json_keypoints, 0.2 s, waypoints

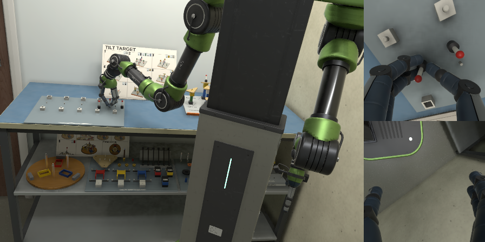R 128 -220 758, 21 0 -98, 98 0 21, 126, tips 0 -75 146, 12 74 147, -12 74 147. L 250 713 882, 0 -7 -100, 0 100 -7, 3, tips 0 10 144, 12 -10 146, -12 -9 146. Base. Camera -1010 -96 1509, 86 28 -42, 36 -93 12
{"right": {"points": [103.8, -219.8, 875.6, 57.0, -220.1, 743.2, 199.9, -219.6, 773.2], "thumb": [0.0, -74.9, 145.6], "index": [11.5, 73.7, 146.7], "middle": [-11.5, 73.7, 146.7]}, "left": {"points": [249.9, 721.5, 1001.3, 249.8, 724.2, 880.8, 249.9, 701.7, 882.4], "thumb": [0.0, 10.0, 143.9], "index": [11.5, -10.2, 146.1], "middle": [-11.5, -9.0, 145.7]}, "base": [0.0, 0.0, 0.000]}

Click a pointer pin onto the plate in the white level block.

{"right": {"points": [103.8, -220.0, 875.6, 57.0, -220.2, 743.1, 199.9, -219.8, 773.2], "index": [11.5, 73.6, 146.8], "middle": [-11.5, 73.6, 146.8]}, "left": {"points": [255.7, 710.2, 1033.4, 256.4, 716.1, 913.1, 256.4, 696.1, 913.8], "thumb": [0.0, -1.6, 138.5], "index": [11.5, 0.7, 141.7], "middle": [-11.5, 0.4, 141.9]}}
